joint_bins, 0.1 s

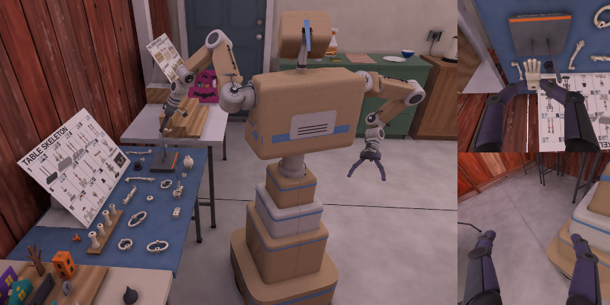R joints -36 81 -31 118 -62 14 71, -113 -325 54, -65 56 -51, 74 62 -26, 126, tips 0 -74 146, 0 74 147. L joints 127 -7 131 117 21 2 145, 358 545 198, 13 43 -89, -95 30 1, 17, tips 0 17 146, 0 -17 146. Torso joints 437. Base. Camera -1024 586 881, 82 -23 -53, -27 -96 -1

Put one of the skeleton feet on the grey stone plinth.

128 128 128 128 128 128 128 255 128 128 128 128 128 128 122 130 130 126 127 123 131 3 128 128 128 128 128 128 128 128 128 128
